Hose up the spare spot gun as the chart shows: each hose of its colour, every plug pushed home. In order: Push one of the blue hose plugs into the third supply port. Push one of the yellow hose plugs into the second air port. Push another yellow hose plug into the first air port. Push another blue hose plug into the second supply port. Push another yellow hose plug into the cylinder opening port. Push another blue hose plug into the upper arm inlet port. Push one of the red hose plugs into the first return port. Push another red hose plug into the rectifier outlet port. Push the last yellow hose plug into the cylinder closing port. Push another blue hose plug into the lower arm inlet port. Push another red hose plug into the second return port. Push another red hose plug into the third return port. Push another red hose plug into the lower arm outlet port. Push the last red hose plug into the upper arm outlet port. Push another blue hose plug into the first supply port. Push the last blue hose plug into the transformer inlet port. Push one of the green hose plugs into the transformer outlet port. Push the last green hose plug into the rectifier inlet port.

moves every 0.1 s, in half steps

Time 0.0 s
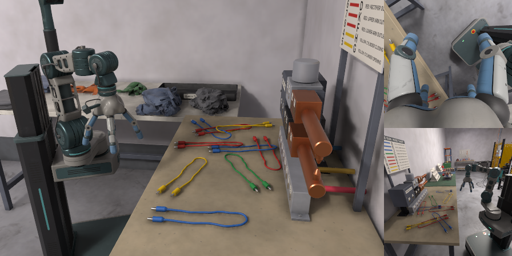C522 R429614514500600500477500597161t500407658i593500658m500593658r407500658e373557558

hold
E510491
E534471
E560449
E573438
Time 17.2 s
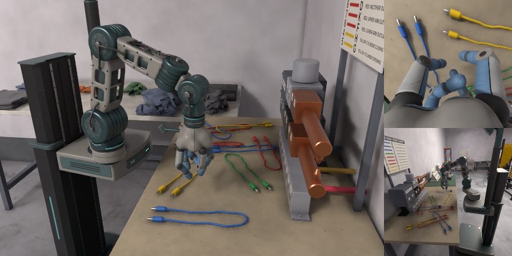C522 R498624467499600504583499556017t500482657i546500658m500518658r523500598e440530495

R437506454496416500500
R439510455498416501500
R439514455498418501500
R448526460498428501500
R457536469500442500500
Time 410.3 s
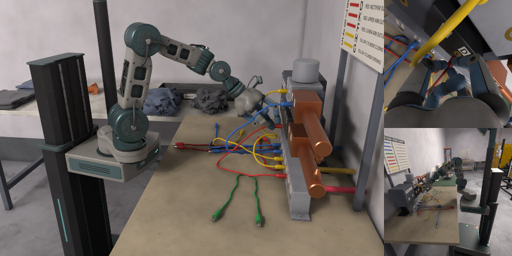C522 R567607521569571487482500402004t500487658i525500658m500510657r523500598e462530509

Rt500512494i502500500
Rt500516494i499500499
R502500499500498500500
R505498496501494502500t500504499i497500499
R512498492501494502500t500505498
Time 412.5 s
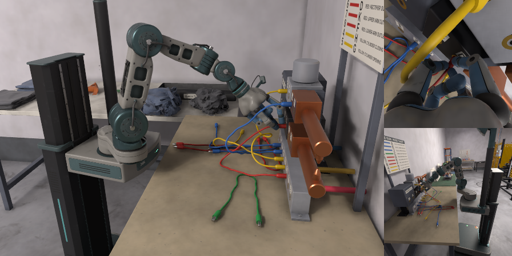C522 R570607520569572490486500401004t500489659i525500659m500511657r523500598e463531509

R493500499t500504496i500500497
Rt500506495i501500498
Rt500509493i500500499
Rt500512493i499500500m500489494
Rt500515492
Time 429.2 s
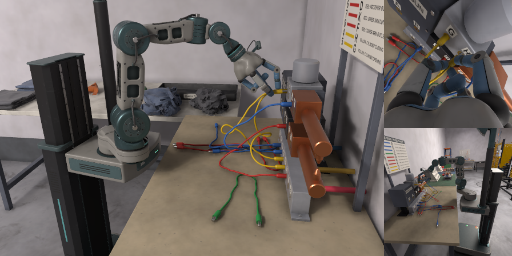C522 R564577523566575495492500400003t500487659i531500656m500509657r523500598e453528505

R499500498500500500500
Ri493500501m500494496
Ri492500501m500492495
Ri492500500m500488493
Ri493500498m500485491
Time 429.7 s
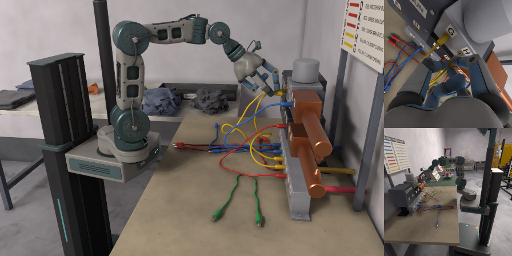C522 R564578523566575495492500400003t500488659i525500659m500509657r523500598e453528505

Ri497500497m500484490
Rt500504498i505500498m500484490
Rt500505498i507500499m500484490
Ri507500499m500486491
Rt500504498i506500498m500490493
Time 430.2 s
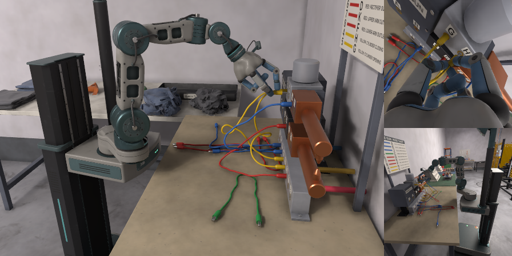C522 R564578523566575495492500400002t500488659i529500658m500508656r523500598e453528505

Rt500503499i503500499m500493496
Ri498500500m500494497
Ri493500501m500494497
Rm500494497
Ri493500501
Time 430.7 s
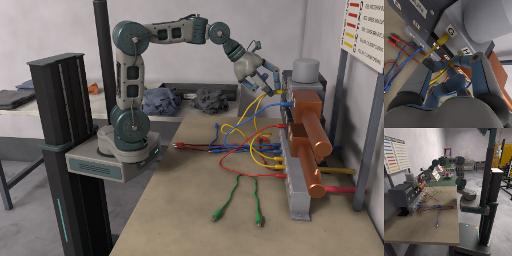C522 R564578523566575495492500400003t500488659i528500658m500509657r523500598e453528505

Ri492500501
Ri491500500m500491494
Ri492500498m500487492
Ri494500496m500484490
Ri503500498
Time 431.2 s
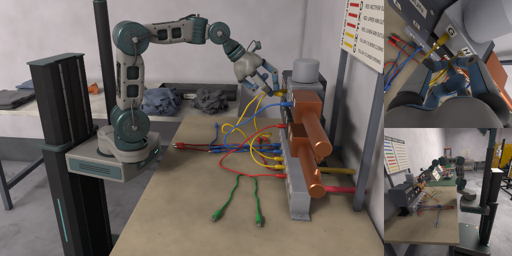C522 R564578523566575495492500400002t500488659i523500659m500509656r523500598e453528505

Rt500506497i507500499m500484490
Rt500508495i507500499m500484490
Ri508500499
Rt500509495i504500499m500485491
Rt500511495i500500499m500484490
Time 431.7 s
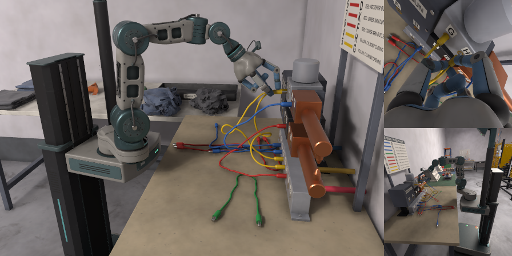C522 R564578523566575495492500400001t500488658i532500657m500507656r523500598e453528505

Rt500514494i496500501
Rt500516493i498500501
Rt500518492i496500502
Rt500518491i495500501
Rt500518489i493500500m500486491
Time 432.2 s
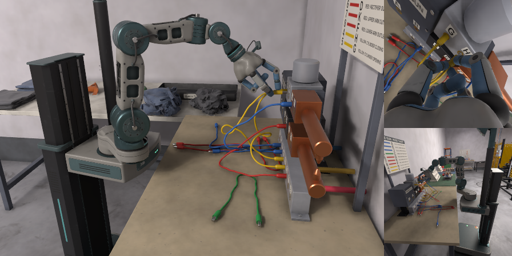C522 R564578523566575495492500400000t500490659i530500659m500509656r523500598e453528505

Rt500518488i492500499m500491495
Rt500516488i492500497
Rt500514489i496500497m500488494
hold
hold
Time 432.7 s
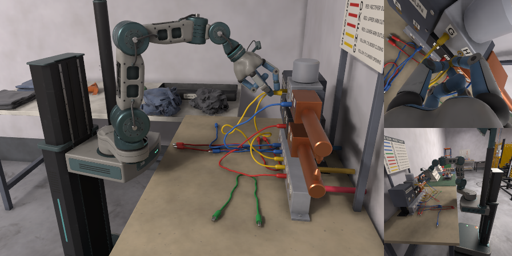C522 R564578523566575495492500400000t500490657i526500657m500508655r523500598e453528505

hold
hold
R502498499
R504498498
R506504495
R506508495
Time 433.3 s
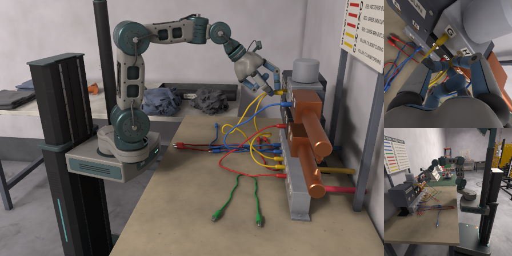C522 R565578522566575495492500400000t500490657i526500657m500508655r523500598e454528505

R503506496
hold
R500500500
hold
hold
R499502498
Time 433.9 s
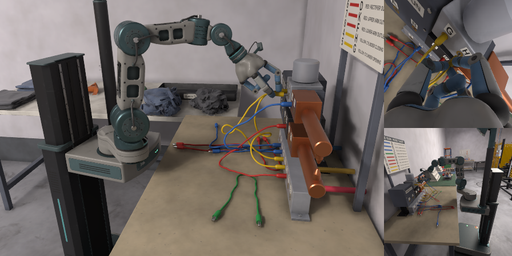C522 R565579522566575495492500400000t500490657i526500657m500508655r523500598e454529505

R499506498
R501508497
R503506496
R505502497
R506500499
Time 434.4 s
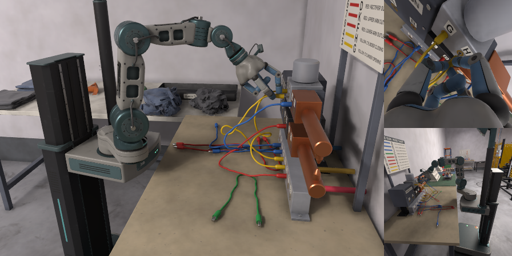C522 R566580521566575495492500400000t500490657i526500657m500508655r523500598e454529505

hold
Rt500501501i504500501m500494497
Rt500502501i506500501m500490495
Rt500503501i508500502m500487494
Rt500507499m500486493
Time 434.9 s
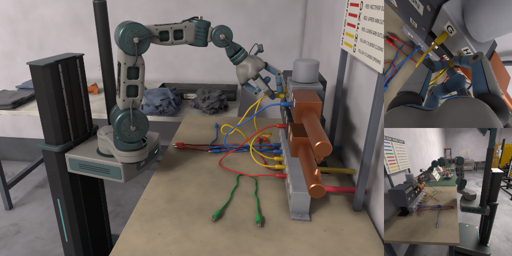C522 R566580521566575495492500400002t500487660i530500658m500508656r523500598e455529505

Rt500510497i500500501m500485491
Rt500513493i497500499m500484489
hold
R503500496
R499500498
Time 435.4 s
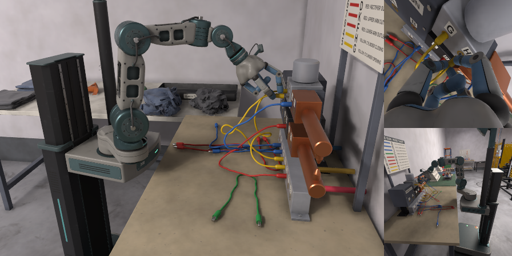C522 R566580521566575495492500400000t500488660i530500658m500507655r523500598e454529505

R500498500
R501496502
R503496501t500505496i497500500m500494496
R504498500t500507494i498500500m500491494
R506500499t500509492i499500500m500488492
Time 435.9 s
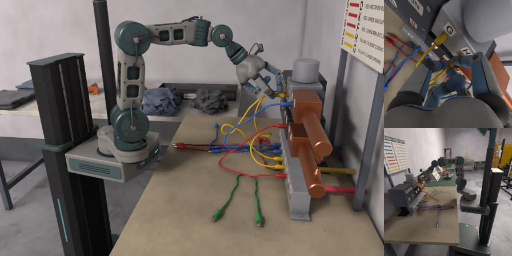C522 R566580521566575495492500400000t500487659i529500658m500506654r523500598e455529505

R506500499t500512491i499500500m500486491
R505500497t500516491m500485491
Rt500520491m500487492
hold
hold
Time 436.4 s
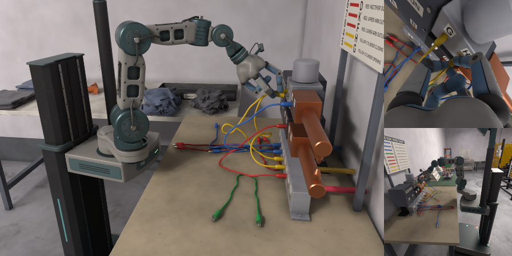C522 R566579522566575495492500400000t500488658i528500658m500506654r523500598e455529506

Rt500505499m500495498
Rt500506498m500492497
R501500497t500508497m500490496
R497498499t500511495m500489495
R495496504t500514493m500487494
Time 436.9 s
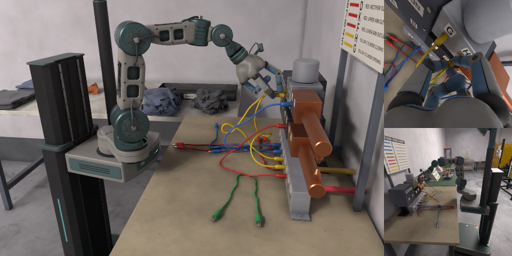C522 R566579522566575495492500400000t500487660i529500658m500506655r523500598e454529505

R495494509t500517490i499500499m500485491
hold
hold
hold
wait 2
R499502498
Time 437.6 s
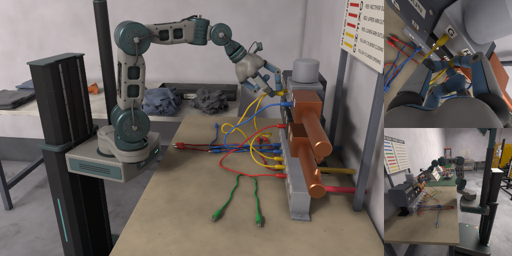C522 R565579523566575495492500400000t500488659i529500657m500506655r523500598e454529506

R501504497
R501506497
R501506497
hold
hold
R500500500
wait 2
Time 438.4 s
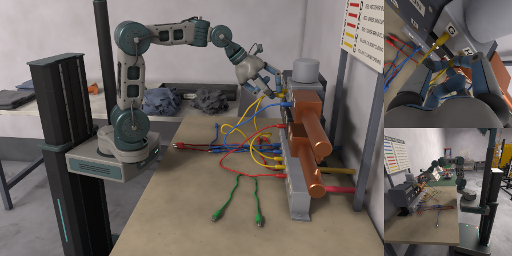C522 R565580522566575495492500400000t500488659i529500657m500506655r523500598e454529506

R502500499
R504500498
R506498499
R504498500
hold
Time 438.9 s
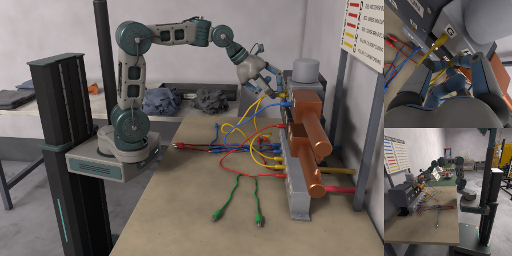C522 R566580522566575495492500400000t500488659i529500657m500506655r523500598e455529506

hold
R502500499
R505500497
R505500497
R507500497
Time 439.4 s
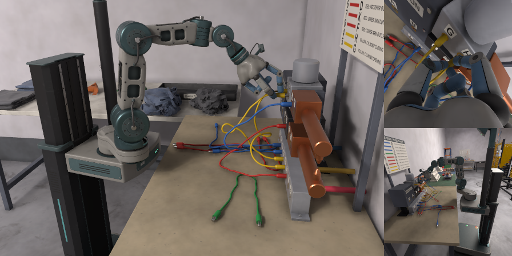C522 R567580522566575495492500400000t500488659i528500657m500506655r523500598e455529506

Rt500505497i500500501m500496496
Rt500507496m500495495
Rt500510494i500500502m500494495
Rt500512493m500490493
Rt500514492m500487492
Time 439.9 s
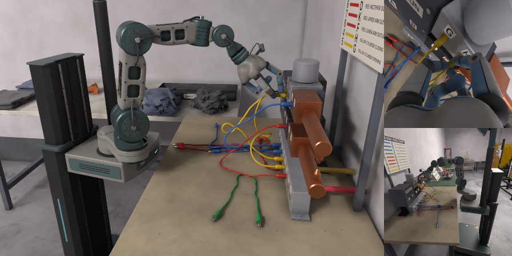C522 R567580522566575495492500400000t500488658i528500658m500507654r523500598e456529506

R505502496500496500500t500515492m500487493
R503502492500490500500
R504502489500486500500
R507502490500486500500
R509502491500490500500
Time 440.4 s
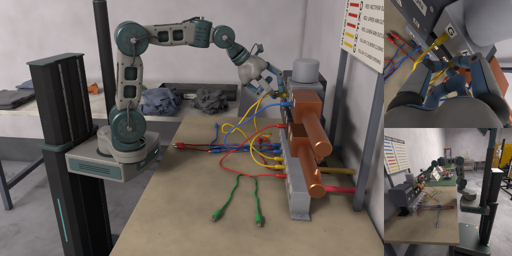C522 R567580520566575501502500400000t500489658i528500659m500507654r523500598e454529504

R512502492500494500500
R513502494
hold
hold
hold
Rt500489498i500500498m500508500
